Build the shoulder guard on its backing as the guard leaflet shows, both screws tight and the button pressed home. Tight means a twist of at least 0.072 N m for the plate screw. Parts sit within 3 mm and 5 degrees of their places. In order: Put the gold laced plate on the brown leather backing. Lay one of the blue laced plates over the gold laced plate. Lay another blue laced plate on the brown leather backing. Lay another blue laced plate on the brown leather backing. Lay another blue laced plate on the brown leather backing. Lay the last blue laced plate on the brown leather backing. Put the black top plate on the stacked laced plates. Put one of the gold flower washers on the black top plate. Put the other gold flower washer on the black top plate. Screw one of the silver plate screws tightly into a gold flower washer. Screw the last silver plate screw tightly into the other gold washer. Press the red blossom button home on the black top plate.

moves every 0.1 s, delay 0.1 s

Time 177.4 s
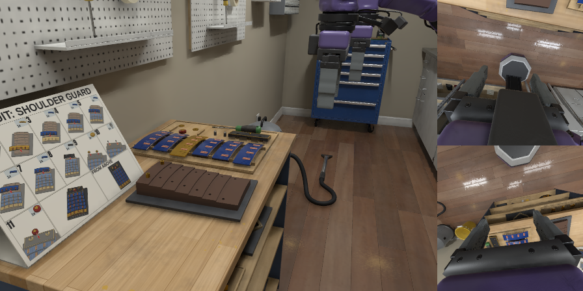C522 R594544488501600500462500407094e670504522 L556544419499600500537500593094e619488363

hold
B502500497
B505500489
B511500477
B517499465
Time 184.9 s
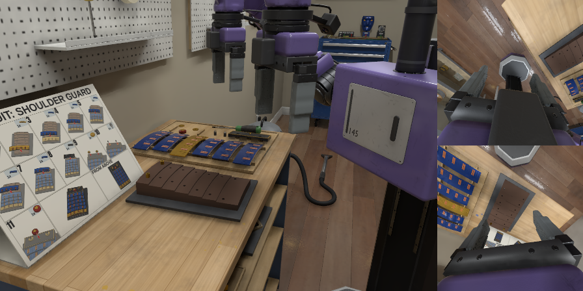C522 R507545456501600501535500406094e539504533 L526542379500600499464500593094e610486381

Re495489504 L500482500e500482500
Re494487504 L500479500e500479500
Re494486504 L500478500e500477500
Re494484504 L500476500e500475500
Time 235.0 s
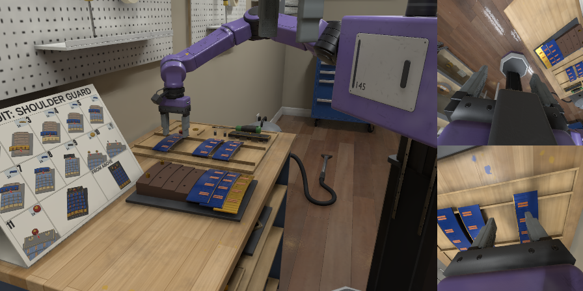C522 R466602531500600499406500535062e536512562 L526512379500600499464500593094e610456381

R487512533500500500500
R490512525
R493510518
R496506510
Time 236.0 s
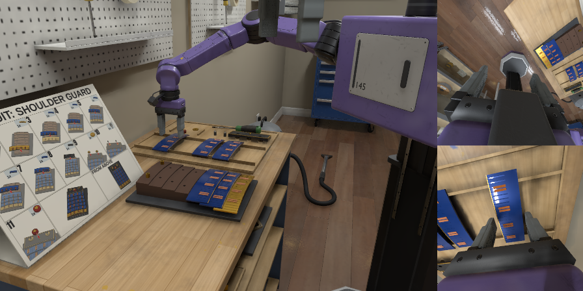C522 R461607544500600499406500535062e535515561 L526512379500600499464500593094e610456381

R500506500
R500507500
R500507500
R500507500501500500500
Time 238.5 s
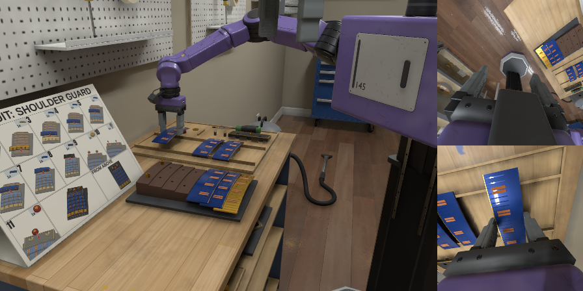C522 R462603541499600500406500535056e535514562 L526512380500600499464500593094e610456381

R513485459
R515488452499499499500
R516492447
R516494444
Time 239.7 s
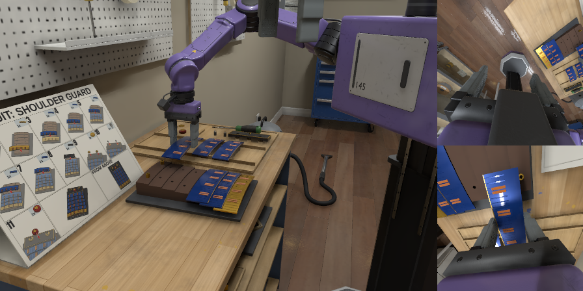C522 R478596490500600499405500532056e527505549 L526512380500600499464501593094e610456381

R513501452
R513502453500499500500
R513502456
R513502458
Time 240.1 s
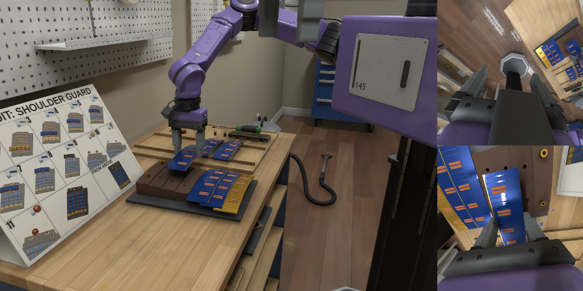C522 R482596475500600500405500531056e522504538 L526512379500600499464500593094e610456381

R511507464499499500500
R510513470
R507517478
R505516485
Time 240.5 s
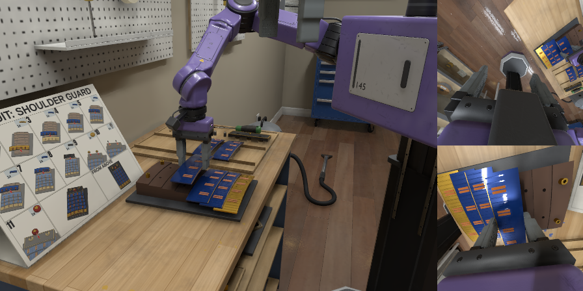C522 R487600460500600499405500530056e518505528 L526512379500600499464500593094e610456381

R502510492
hold
hold
hold
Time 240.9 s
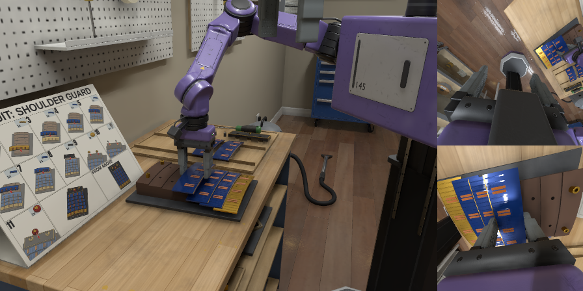C522 R488603458500600499405500530056e517507524 L526512379500600499464500593094e610456381

hold
R501501501
R501503502
R501504502
R501504502
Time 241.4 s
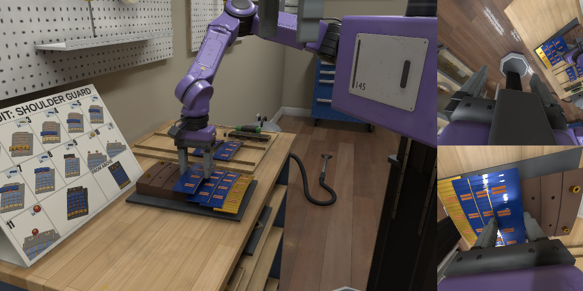C522 R488603458500600499405500530056e517507524 L526512379500600499464500593094e610456381

R500503501
R500502501
hold
hold
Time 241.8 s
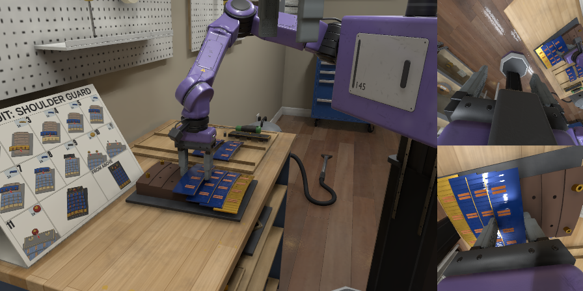C522 R488605458500600499405500530056e517508525 L526512379500600499464500593094e610456381

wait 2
R501501501
R501502501
hold
R500502501
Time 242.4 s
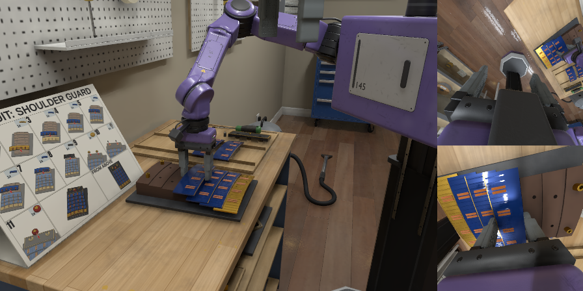C522 R488605459500600499405500530056e517508525 L526512379500600499464500593094e610456381

R500503501501500500500
R500504501
R500499501500500500500
hold
hold
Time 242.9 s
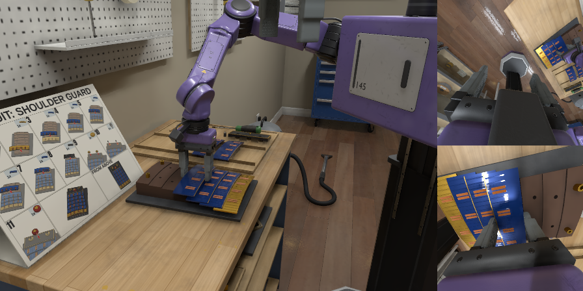C522 R488605459499600499405500530056e517508525 L527512379500600499464500593094e610456381

hold
hold
hold
R501501501501500500500
R501502500
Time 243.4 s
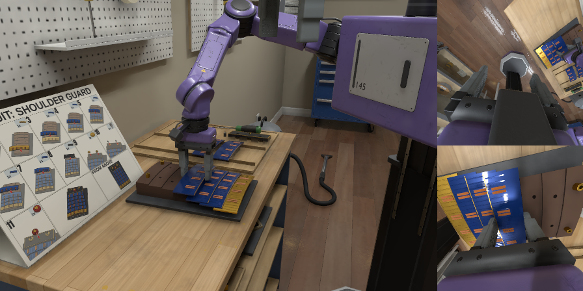C522 R488605459500600499405500530056e517508525 L526512379500600499464500593094e610456381

hold
hold
hold
hold
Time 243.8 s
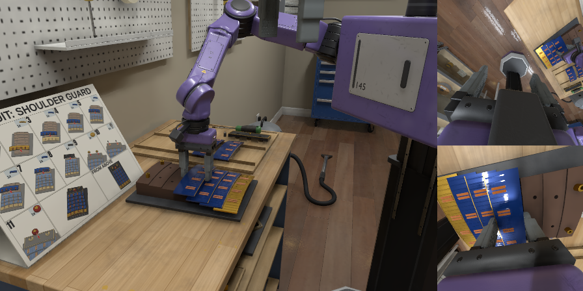C522 R488605459500600499405500530056e517508525 L526512379500600499464500593094e610456381

R500500501500500500514
R500500501500500500506
hold
hold
hold
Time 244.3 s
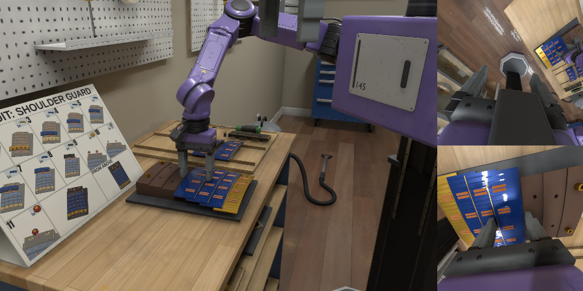C522 R488605459500600499404500530062e517508525 L526512380500600499464500593094e610456381

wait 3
R501491502
R503484506
R506481516
R509484527500501500500
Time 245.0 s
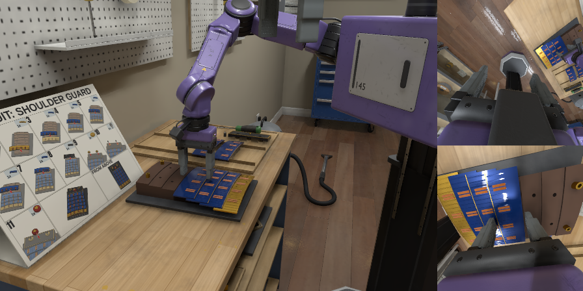C522 R489603459500600499404500530062e517506526 L526512379500600499464500593094e610456381

R513489539
R516493545500502499500
R518496550
R518498550500502499500
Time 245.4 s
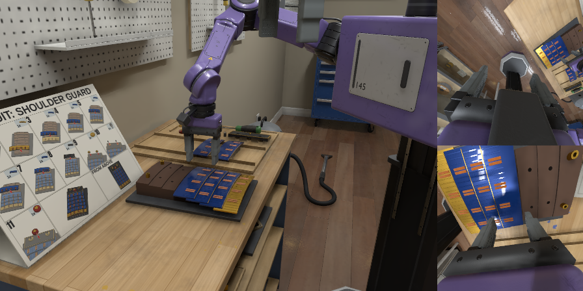C522 R492598471499600499405500531062e522503539 L526512379500600499464500593094e610456381

R518500550
R517502549501502500500
R517504548
R517505548
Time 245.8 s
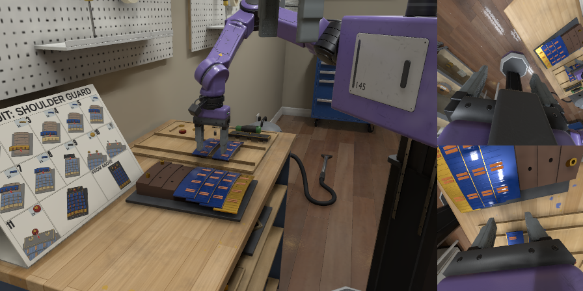C522 R498598489500600498405500533062e532505556 L526512379500600499464500593094e610456381

R518505547501501499500
R518505546501502499500
R516506540e557584536
R515507534
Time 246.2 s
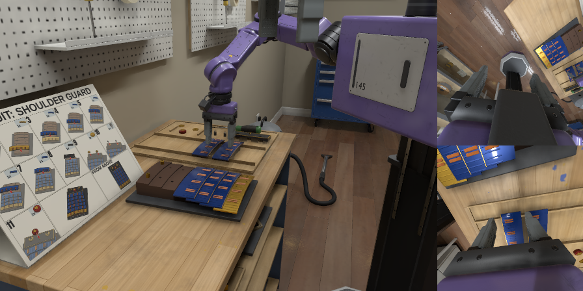C522 R504600506500600499406500534062e547517572 L526512379500600500464500593094e610456381

R514509532
R513511533
R511513531502501500500
R508513525
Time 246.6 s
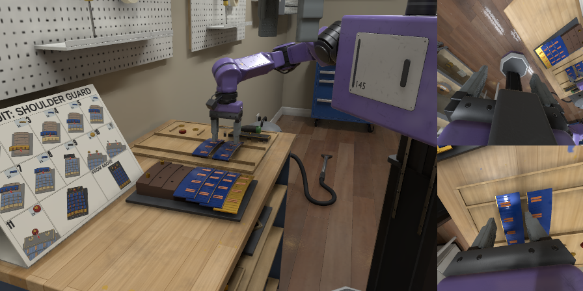C522 R509602517500600498406501535062e566543579 L526512380500600499464500593094e610456381

R506512519
R502507511
hold
hold
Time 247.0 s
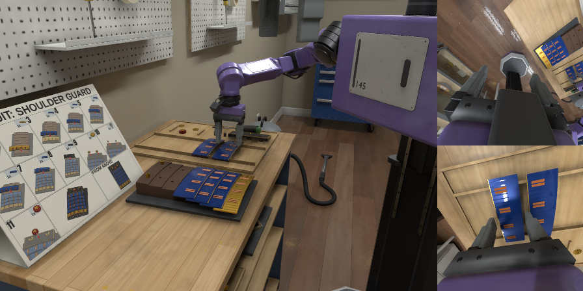C522 R511606525500600499406500535062e574547579 L526512380500600499464500593094e610456381

hold
hold
hold
R501502500
R501504500
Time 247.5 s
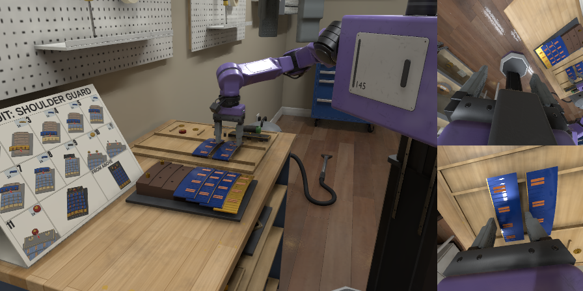C522 R511607525500600500406500535062e574546579 L526512380500600499464500593094e610456381

R501506500
R500507500
R500507500
R501507500499500499500
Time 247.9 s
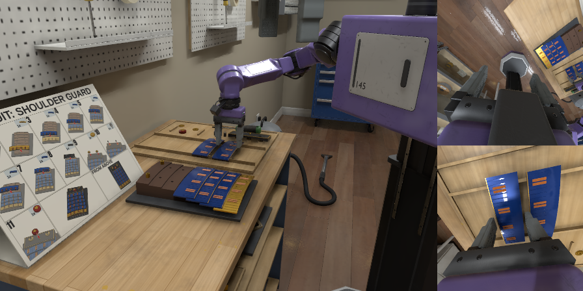C522 R511609525500600500407500535062e574547579 L526512379500600499464500593094e610456381

R501506500
R501505499
hold
hold
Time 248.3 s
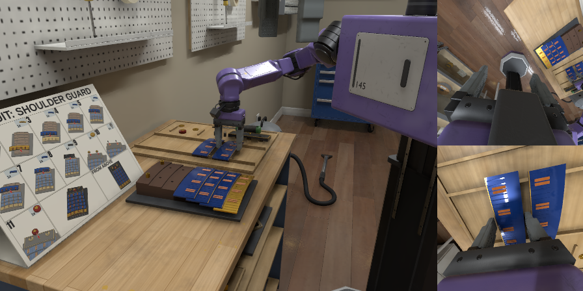C522 R512611525501600499407501535062e574547579 L526512380500600499464500593094e610456381

R500500500
hold
hold
R500500500500500500482
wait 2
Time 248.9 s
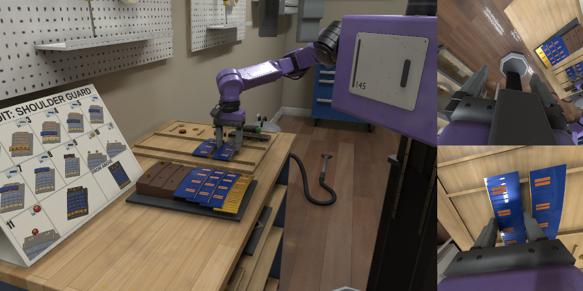C522 R511611525501600499407501535057e574547579 L526512379500600499464500593094e610456381

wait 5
R500491499
R499482498
R497474494
R495473488
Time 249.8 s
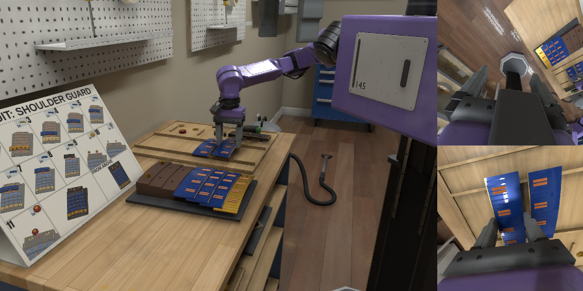C522 R511607524500600499407501535056e574547579 L526512380500600499464500593094e610456381

R489475478
R484479468500499500500
R480483464500498501500
R480487465500499501500e444424484
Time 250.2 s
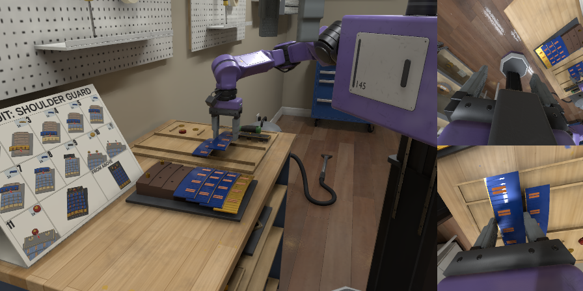C522 R507599516501600499406501535056e565540579 L526512380500600499464501593094e610456381

R480490465e446413473
R478492461
R476495455498499500500
R476498452
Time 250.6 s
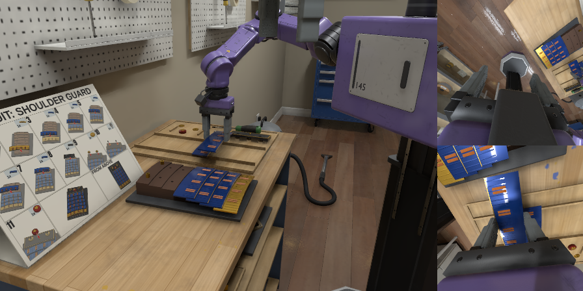C522 R500595504500600501406500534056e545512570 L526512380500600499464501593094e610456381

R476501452
R477501453499499501500
R476501454
R477500454499498501500
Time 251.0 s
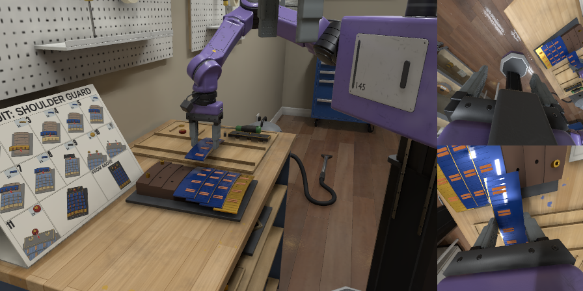C522 R492595487500600500406500533056e531503553 L526512380500600499464501593094e610456381

R478501454
R479503457
R481506461499499500500
R483510468
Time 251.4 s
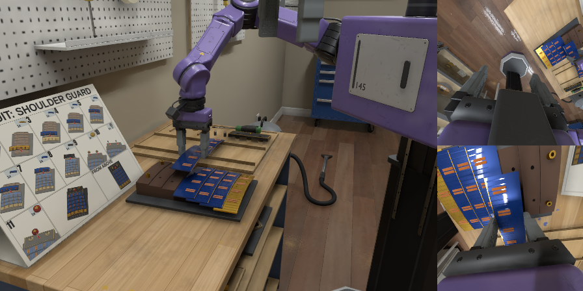C522 R484596471500600500405500532056e522502537 L526512379500600499464500593094e610456381

R487514474
R491517482
R494515488
R496510494
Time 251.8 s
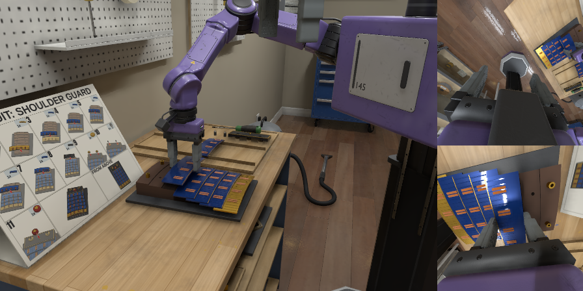C522 R480601462500600500405500531056e518506526 L526512379500600499464500593094e610456381

hold
hold
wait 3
R499500499500499501500
hold
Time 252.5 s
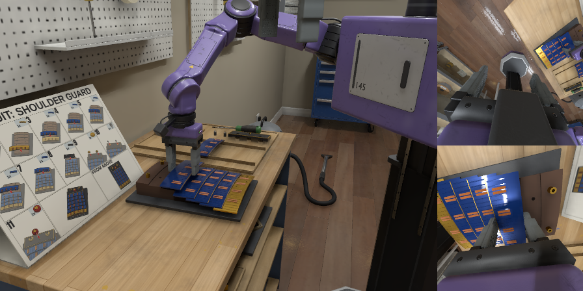C522 R480603461500600499405500531056e517507524 L526512379500600499464500593094e610456381

R499500499499498501500
R500500500499499500500
R500500500
hold
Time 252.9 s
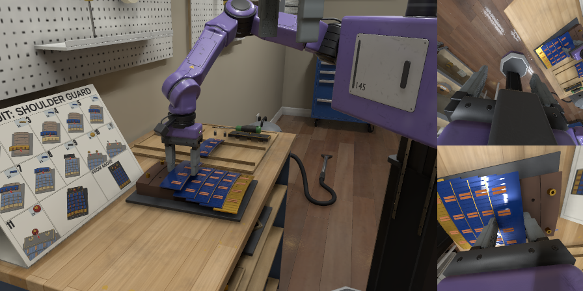C522 R479603461499600499404500529056e517508524 L526512379500600499464500593094e610456381

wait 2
R500501500
R501502500501500500500
R501503500
R501503500
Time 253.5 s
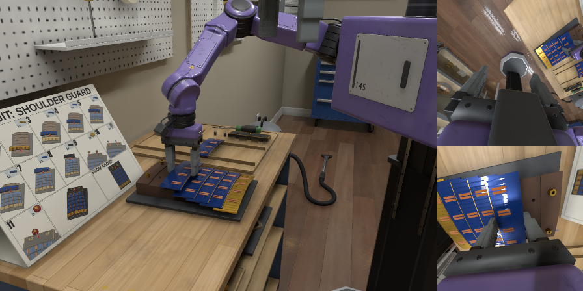C522 R479603461499600499404500529056e517508524 L526512379500600499464500593094e610456381

R500503500500500499500
R500503500
R500503500
R500504500
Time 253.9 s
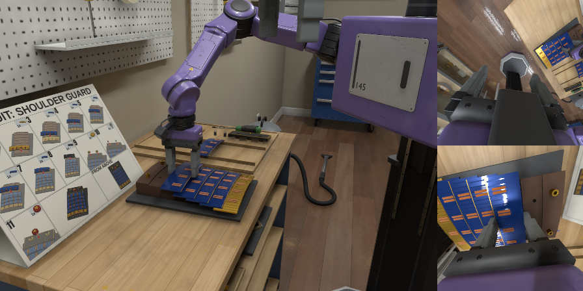C522 R479604461500600499404500529056e517508524 L526512379500600499464500593094e610456381

hold
R500500500
hold
hold
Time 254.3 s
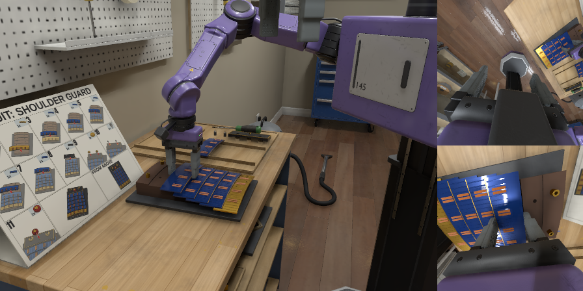C522 R479605461500600499404500529056e516509523 L527512379500600499464500593094e610456381

hold
hold
hold
R500500500500500500514
R500500500500500500506
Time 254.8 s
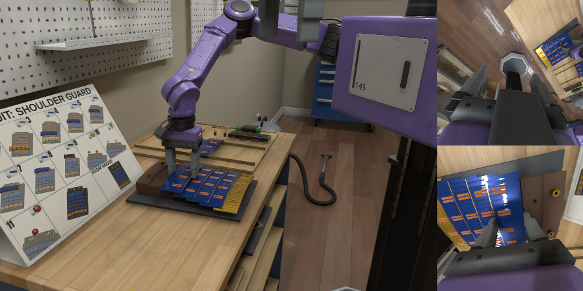C522 R479605461500600499404500529056e516509524 L526512379500600499464500593094e610456381

hold
hold
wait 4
R501491502
R501484506
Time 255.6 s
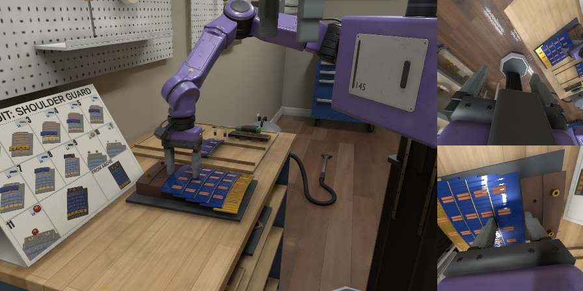C522 R479605461500600499404500529062e516509524 L526512379500600499464500593094e610456381

R503482514500501500500
R505488524
R508493535500501500500
R509495543500501500500
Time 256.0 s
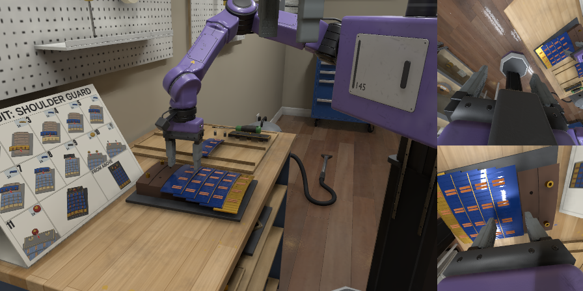C522 R480600465500600499405500530062e518506529 L526512379500600499464500593094e610456381

R511497548500502500500
R511498549
R512499548500502500500
R511500547
